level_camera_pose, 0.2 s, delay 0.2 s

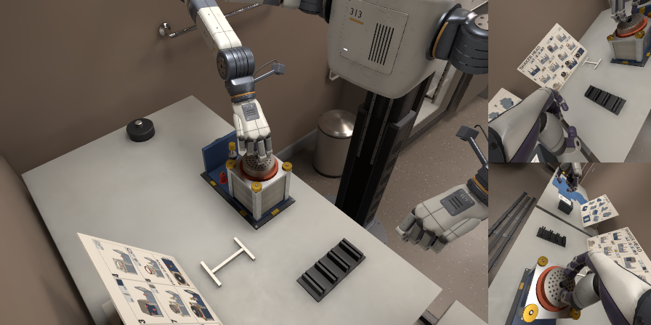R 15 606 631, 0 100 0, 33 0 -94, 29, tips 15 25 124, 24 68 125, 7 69 125, -10 40 66, -21 39 59. L 315 580 359, 0 100 0, 97 0 25, 20, tips 17 -23 106, 17 -72 108, 6 -44 74, -10 -40 66, -22 -39 59. Base. Camera 1678, -2 71 70, 100 3 0
R504652408500600500533500406029t500500500i500500500m500500500r500500500l500500500 L579645340500600500597500525020t500500500i500500500m500500500r500500500l500500500 B500500500

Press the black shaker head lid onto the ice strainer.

R504649408500600500533500406029 Lt500500501m500501500
